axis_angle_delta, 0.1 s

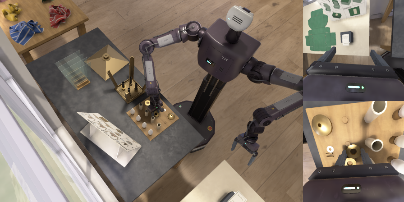R 409 -189 28, 3 17 -98, 98 -17 0, 45. L 450 425 397, 41 22 -88, -27 -90 -35, 110. Base. Camera 1126 221 1725, -40 -26 -88, -64 77 7

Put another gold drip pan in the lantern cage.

right position: -0.2 -1.0 3.9; rotation: -0.02 0.02 -1.00 4.6; gripper: 3.5
left position: 0.0 0.0 0.0
base: 0.0 0.0 0.0
